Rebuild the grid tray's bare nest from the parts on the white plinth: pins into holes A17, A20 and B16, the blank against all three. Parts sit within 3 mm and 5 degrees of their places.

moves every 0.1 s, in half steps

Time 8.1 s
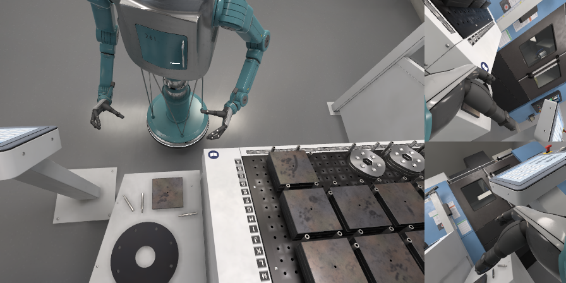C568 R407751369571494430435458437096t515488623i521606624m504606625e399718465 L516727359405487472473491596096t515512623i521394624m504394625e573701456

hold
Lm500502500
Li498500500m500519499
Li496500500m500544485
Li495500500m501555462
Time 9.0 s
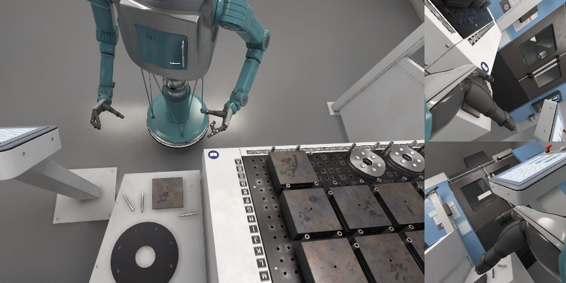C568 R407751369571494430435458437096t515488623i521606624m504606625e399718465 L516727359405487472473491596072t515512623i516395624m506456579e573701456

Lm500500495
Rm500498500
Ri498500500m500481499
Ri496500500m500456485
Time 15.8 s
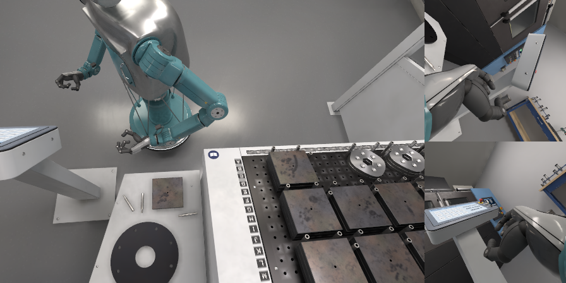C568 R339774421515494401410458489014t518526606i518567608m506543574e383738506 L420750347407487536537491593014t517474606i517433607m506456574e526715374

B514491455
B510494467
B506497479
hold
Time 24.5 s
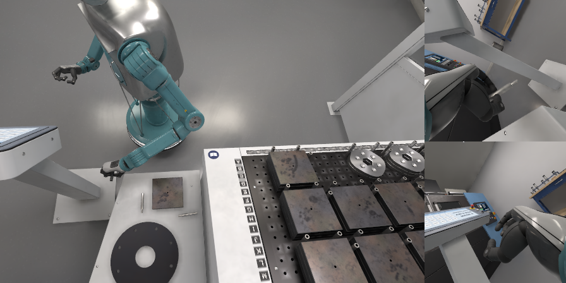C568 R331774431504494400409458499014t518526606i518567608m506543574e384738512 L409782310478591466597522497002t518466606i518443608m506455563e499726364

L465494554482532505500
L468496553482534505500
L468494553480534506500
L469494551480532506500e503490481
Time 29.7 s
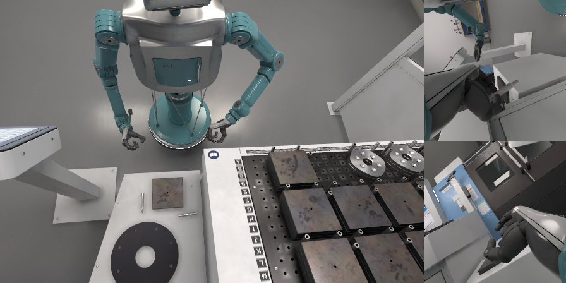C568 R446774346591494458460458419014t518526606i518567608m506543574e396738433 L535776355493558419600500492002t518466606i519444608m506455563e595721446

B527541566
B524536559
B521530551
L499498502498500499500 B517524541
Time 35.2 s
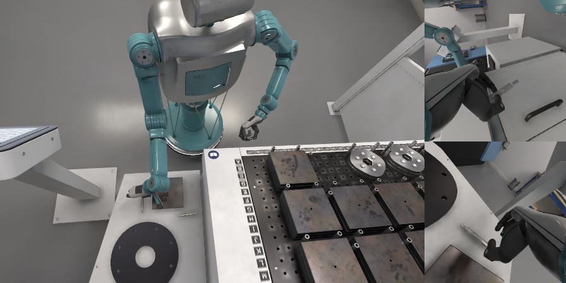C568 R443790289500600500400500494014t518526606i518567608m506543574e461735363 L575776360511557419599500514002t518466606i519444608m506455563e616721463

R498560477
R499552487
R501538496
R500526500
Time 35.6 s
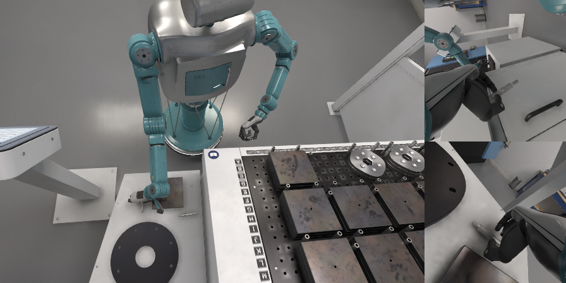C568 R443801286500600500400500495014t518526606i518567608m506543574e461731357 L575776360511557419599500514002t518466606i519444608m506455563e616721463

R500516500
R500510500
R501506498
R500504500t499500500
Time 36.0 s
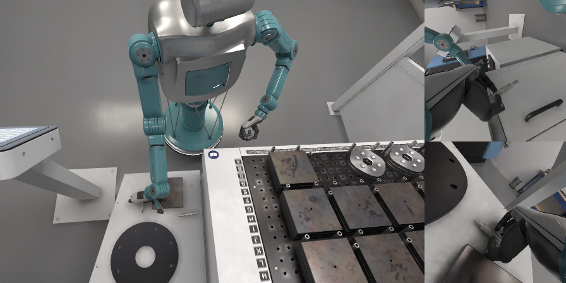C568 R443804286500600500400500495014t518526606i518567607m506543574e461730356 L575776360511557419599500514002t518466606i519444608m506455563e616721463

Ri499501500
R500502500500502500500t500503500i500498500
Rt500505500i500496500
Lt499493497i502510493
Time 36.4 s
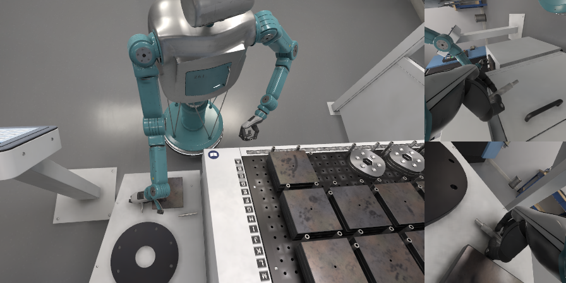C568 R443804286500600500400500495009t517530606i518564607m506543574e461730356 L575776360511557419599500514002t518466606i519444608m506455563e616721463

Ri500496501
Ri501496501
Rt501502500i501496500
Rt501502500i501495500
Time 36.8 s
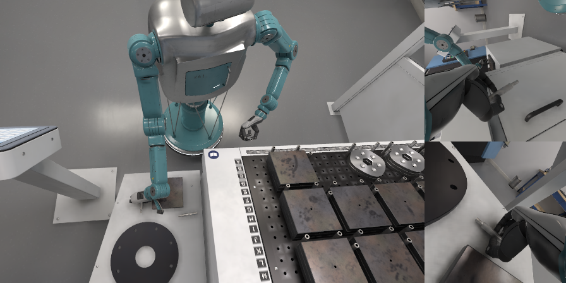C568 R443804286500600500400500495005t517532606i518561608m506543574e461730356 L575776360511557419599500514002t518466607i519444608m506455563e616721463

Rt500503500i500495500
Rt500501500i499500500
Rt500502498i500498498m500500499
R501504503t501505497i501495497m500500497
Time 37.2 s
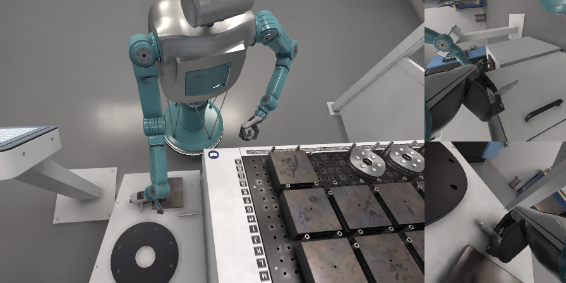C568 R443804286500600500400500495003t518533606i518559607m506544573e461730356 L575776360511557419599500514002t518466607i519444608m506455563e616721463

Rt501507496i502492496
Ri501493497m500500497
Rt500508497i501492497m500500497
Rm500500497
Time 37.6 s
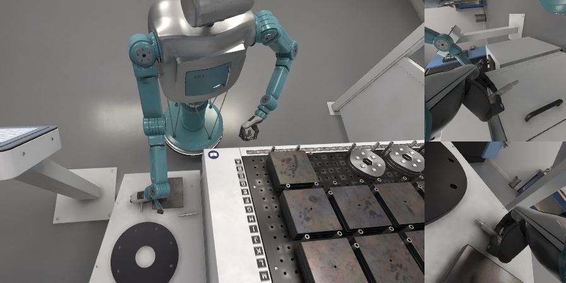C568 R443804286500600500400500495001t518534606i519557607m506544569e461730356 L575776360511557419599500514002t518466607i519444608m506455563e616721463

Rt501508497m500500497
Rm500500497
hold
R500498500m500500497
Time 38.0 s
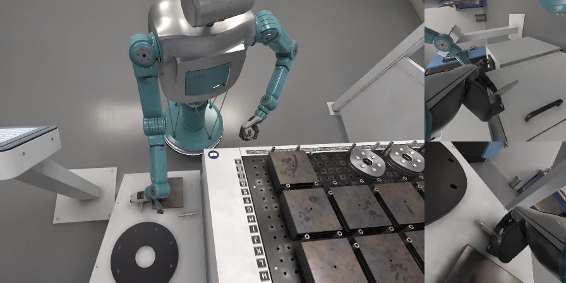C568 R443804286500600500400500495001t518534606i519557607m506544566e461730356 L575776360511557419599500514002t518466607i519444608m506455563e616721463

R500490500
R500484500
R500480500m500501498
R500470500
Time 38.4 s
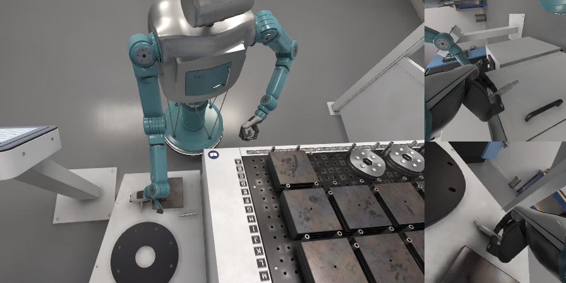C568 R443800286500600500400500495001t518535606i518558608m506544563e461731357 L575776360511557419599500514002t518466607i519444608m506455563e616721463

R500456500
R498442499499496502500
R494430498495492504500
R488434497492486509500e479518529
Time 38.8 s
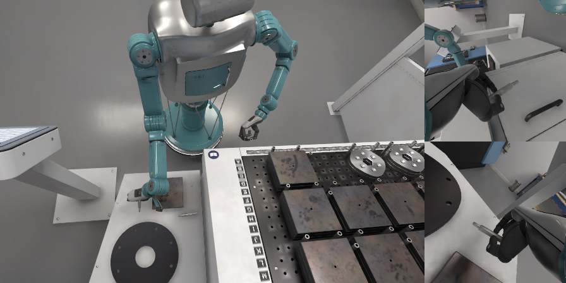C568 R442788286498600497400498492001t518535606i518558608m506545563e461734362 L575776360511557419599500514002t518466607i519444608m506455563e616721463

R480454494488478514500e453520531
R477474492486472517500e442520534
R478484493483470518500e449518538
R483484493483468518500
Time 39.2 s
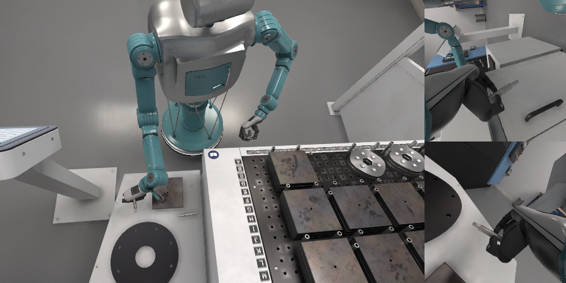C568 R437782284488598485405484473001t518535606i518558608m506545563e451738368 L575776360511557419599500514002t518466607i519444608m506455563e616721463

R483484493485468519500
R486486493487470520500
R490488493489470521500
R493486493489470521500
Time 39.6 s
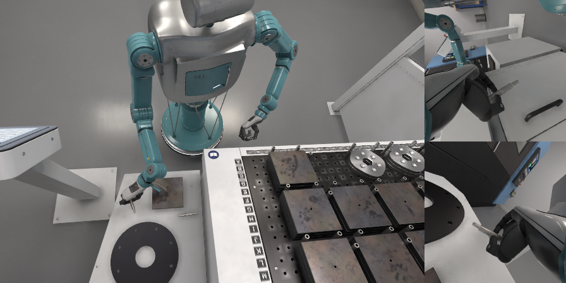C568 R435779282478594473417468455001t518535606i518558608m506545563e443740375 L575776360511557419599500514002t518466607i519444608m506455563e616721463

R496488495489468521500
R498490496489468521500
R501490498490470522500
R506490499490470522500
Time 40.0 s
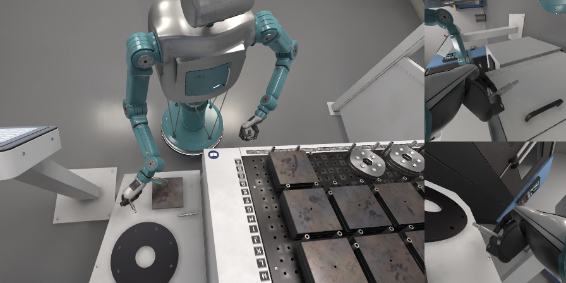C568 R434776281471587460435452442001t518535606i518558608m506545563e436740381 L575776360511557419599500514002t518466607i519444608m506455563e616721463

R508490498490470522500
R510492499493470522500t500507497i502491495
R514494500493468522500
R518494502492468523500
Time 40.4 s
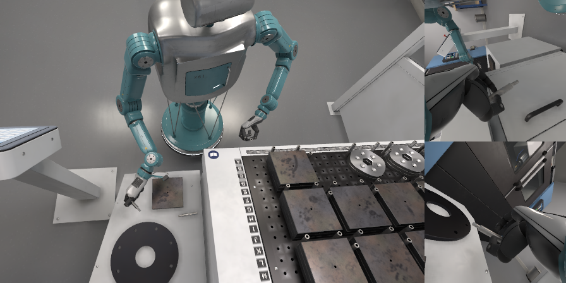C568 R437775280468580449458439432002t518535606i519557608m506545563e429738385 L575776360511557419599500514002t518466607i519444608m506455563e616721463

R518494505494470524500e465488510
R522494507495470523500e465486506
R524496506495470523500
R525496509495470523500
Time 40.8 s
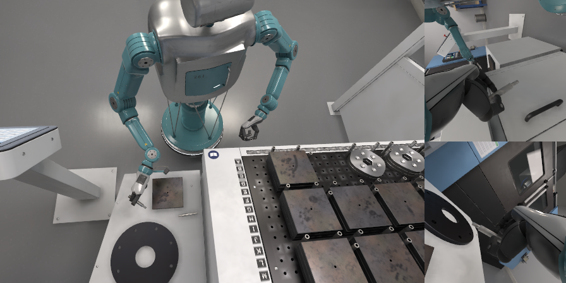C568 R441773281467572439484432429002t518534606i519557608m506545563e422736387 L575776360511557419599500514002t518466607i519444608m506455563e616721463

R527496510494470524500
R530498513494470524500
R532500514496470524500
R532498516496470524500
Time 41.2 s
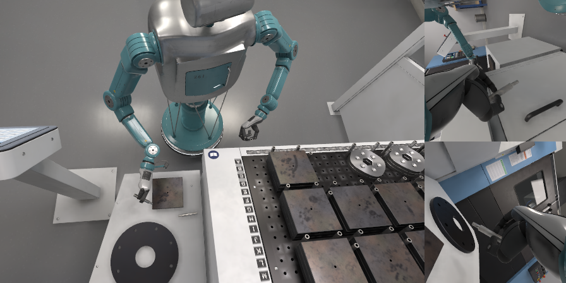C568 R448772283469563429512429431002t518534606i519557608m506545563e417733388 L575776360511557419599500514002t518466607i519444608m506455563e616721463

R534498517496468524500
R536500519496468524500
R535500520496470524500
R535500523496470524500
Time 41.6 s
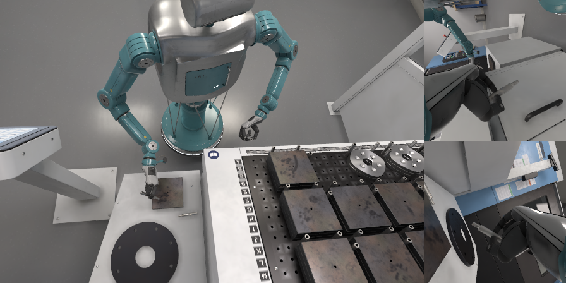C568 R455772287475556421539431439002t518534606i519557608m506545563e412730388 L575776360511557419599500514002t518466607i519444608m506455563e616721463

R537502527496470524500
R537502527496470524500
R536502529496468524500
R537502531497468522500
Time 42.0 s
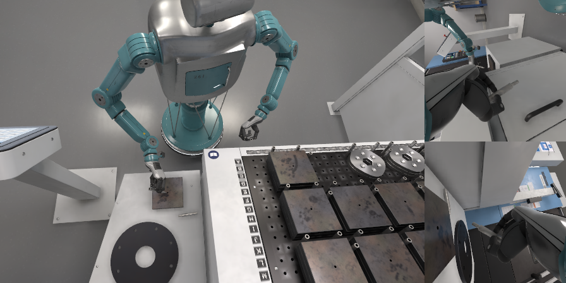C568 R463772293484551415563439452002t518534606i519557608m506545563e408727387 L575776360511557419599500514002t518466607i519444608m506455563e616721463

R536502533497468522500
R535502535496468524500
R535504537497468522500
R534504539499470523500
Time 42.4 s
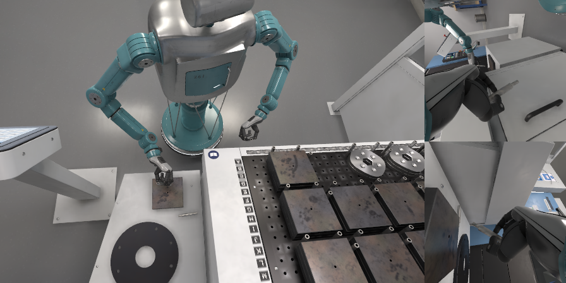C568 R471773300496547412581450469002t518534606i519557608m506545563e403723386 L575776360511557419599500514002t518466607i519444608m506455563e616721463

R531504540499468523500
R529506543497468522500
R529504543497468522500
R527504546498468521500
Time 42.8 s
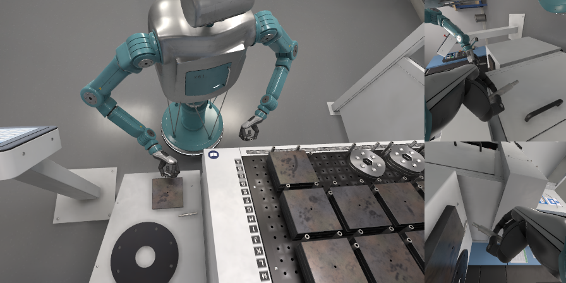C568 R478774309508546412593464490002t518534606i519557608m506545563e400719384 L575776360511557419599500514002t518466607i519444608m506455563e616721463

R526506548500466522500
R522508550500466522500
R519508551498466521500
R518506553500466519500
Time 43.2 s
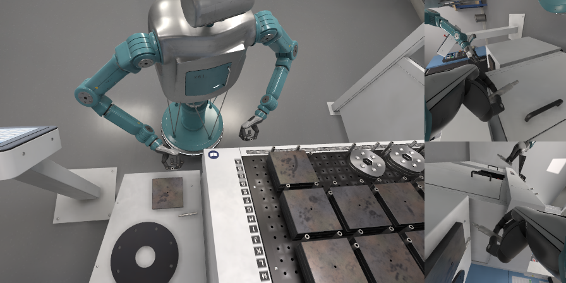C568 R483776320522548415597479513002t518534606i519557608m506545563e396714382 L575776360511557419599500514002t518466607i519444608m506455563e616721463

R515506553501466520500
R512508555501466520500
R508510558502466518500
R506510557502468518500
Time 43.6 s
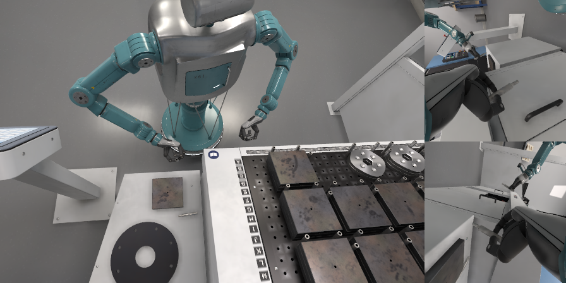C568 R486778332535553422593492536002t518534606i519557608m506545563e393709378 L575776360511557419599500514002t518466607i519444608m506455563e616721463

R503508554503468517500
R501506546503472514500
R500506533501480510500
R502504523501488506500
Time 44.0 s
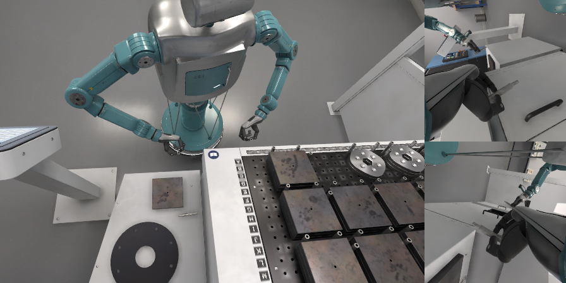C568 R486779341542557429586500551002t518534606i519557608m506545563e392704374 L575776360511557419599500514002t518466607i519444608m506455563e616721463

hold
hold
hold
B499502500
B498509500
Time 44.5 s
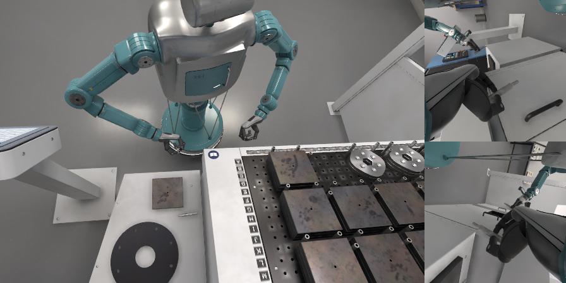C568 R486779342543557430585500553002t518534606i519557608m506545563e392704374 L575776360511557419599500514002t518466607i519444608m506455563e616721463

B496520500
B493531500
B491541500
B489548499
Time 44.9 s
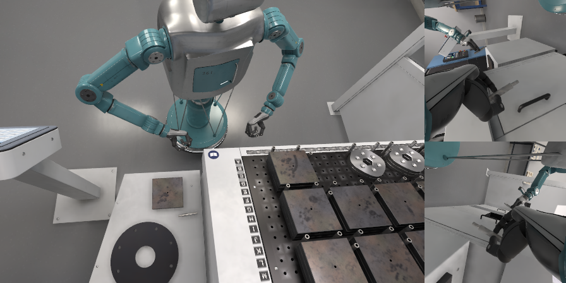C568 R497779348543557430585500553002t518534606i519557608m506545563e403704380 L586776367512557419599500514002t518466607i519444608m506455563e627721470

B488555499
B486560500
B485564500
Rt500507497i501491494 B485565500
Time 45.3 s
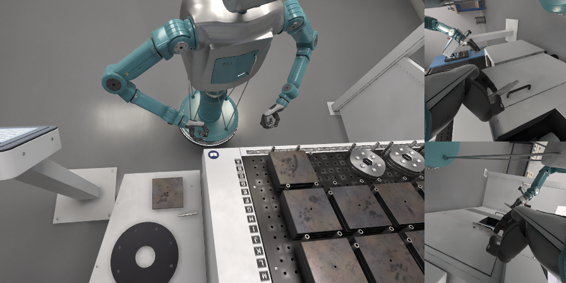C568 R519779363543557430585500552002t518534606i519557608m506545563e425704395 L608776381511557419599500514002t518466607i519444608m506455563e649721484

B486565500
B486563500
B487559499
B488554499
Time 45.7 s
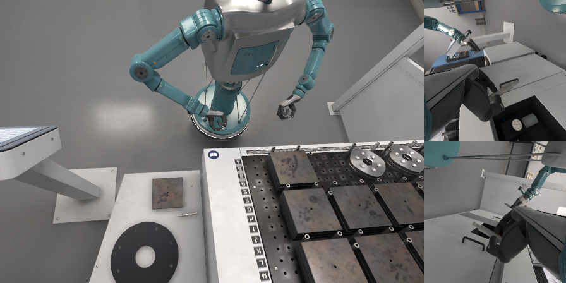C568 R543779378543557430585500552002t518534606i518557608m506545563e449704410 L632776396511557419599500513002t518466607i519444608m506455563e673721499

B490548500
B491539500
B493530500
B495520500
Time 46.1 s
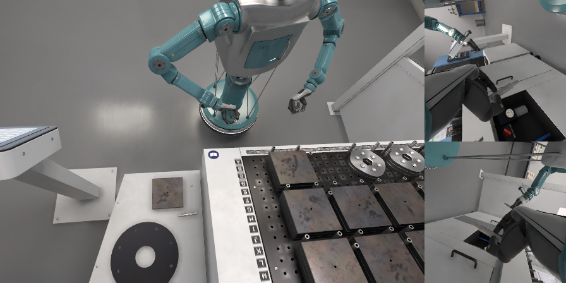C568 R559779388543557430585500552002t518534606i518557608m506545563e464704420 L647776406511557419599500513002t518466607i519444608m506455563e688721509

B498510500
hold
R497500501500498500500
hold
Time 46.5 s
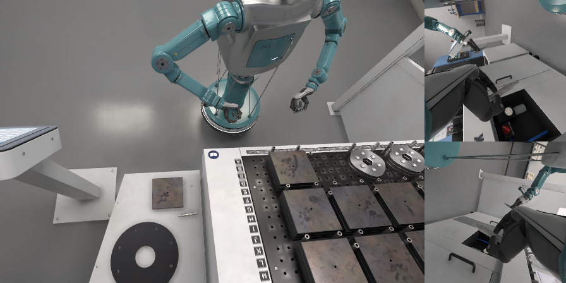C568 R560779389543557430585500553002t518534606i518557608m506545563e466704421 L649776407511557419599500513002t518466607i519444608m506455563e691721510

hold
hold
hold
L503480488498498499500
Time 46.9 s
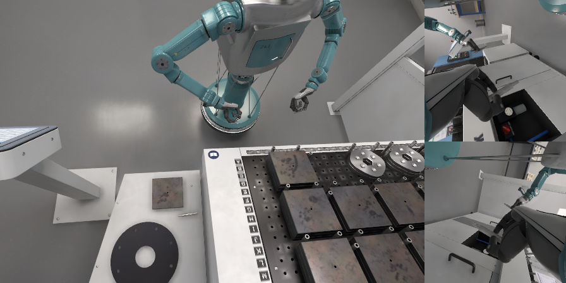C568 R560779389543557430585500553002t518534606i518557608m506545563e466704420 L649776407511557419599500513002t518466607i519444608m506455563e691721510

L506458473498494499500
L510436456497490498500
L513422447498488496500
L516412439496486495500
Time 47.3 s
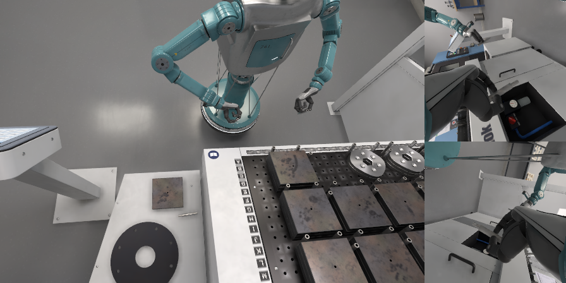C568 R560779389543557430585500553002t518534606i518557608m506545563e466704421 L651766400516556418598499518002t518466607i519444608m506455563e687725509

L516408436496484495500e464540457
L515406433495484497500e465540441
L512406431493484496500
L509408432494482494500
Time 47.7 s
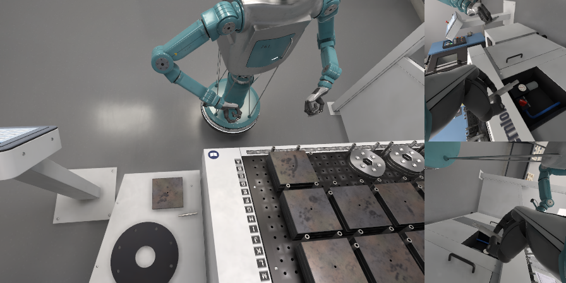C568 R560779389543557430585500553002t518534606i518557608m506545563e466704421 L655745385527552419595496530002t518466607i519444608m506455563e680732497

L507408431494482494500t500492496i502509494
L506408430494482494500
L504410428494482494500e473504389
L502412427494480494500
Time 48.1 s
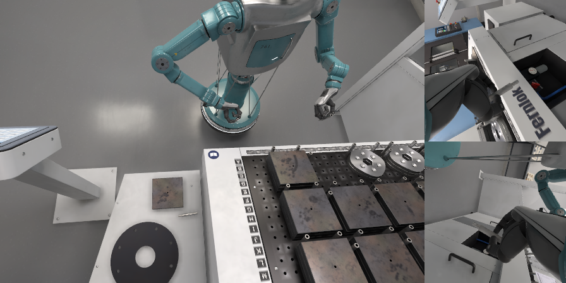C568 R560779389543557430585500553002t518534606i518557608m506545563e466704421 L657726371540548422590493542002t518466607i519444608m506455563e676735475

L501412426493478496500
L500412423492476495500
L500414423493476493500e478458392
L497418421492474490500e500438397
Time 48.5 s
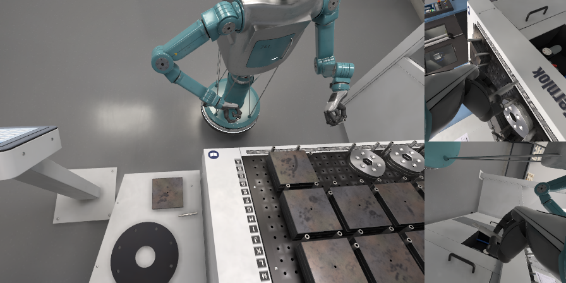C568 R560779389543557430585500553002t518534606i518557608m506545563e466704421 L658710357553543427583492555002t518466606i519444608m506455563e670729452

L496420418492472490500e514422402
L501426415489468491500e513414408
L504436414489466491500e504410417
L508452422489468491500e499416432
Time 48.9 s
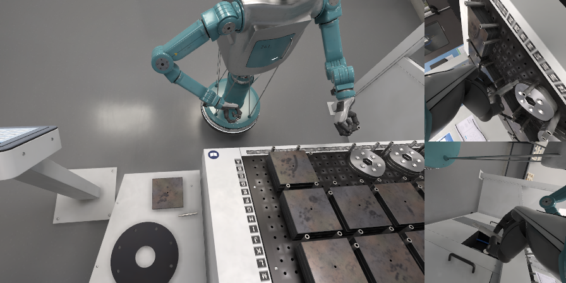C568 R560779389543557430585500553002t518534606i518557608m506545563e466704421 L658692338573534440566491575002t518466606i519444608m506455563e671712432

L513468432489470491500e494428448
L518484447491476492500e487454465
L517494463494484494500
L509502482498492496500
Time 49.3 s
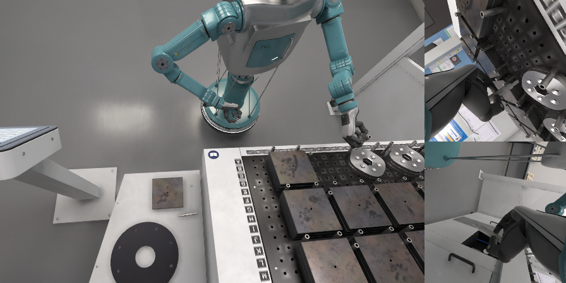C568 R560779389543557430585500553002t518534606i518557608m506545563e466704421 L662687327584526453551492586002t518466606i519444608m506455563e669701424

L503502495
hold
hold
hold
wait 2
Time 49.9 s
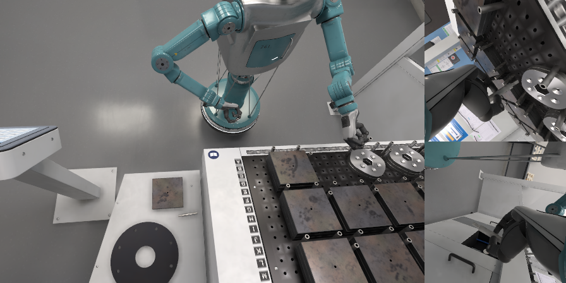C568 R560779389543557430585500553002t518534606i518557608m506545563e466704421 L662687326585525453550492586002t518466606i519444608m506455563e668701424

L500516493
L500534486
L500552478
L500560474
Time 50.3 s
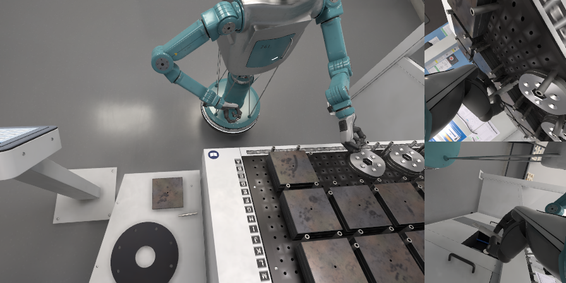C568 R560779389543557430585500553002t518534606i518557608m506545563e466704421 L662693324585525454550492587002t518466606i519444608m506455563e667703424

L499562476
L500556478
L501544484499502502500
L500532488
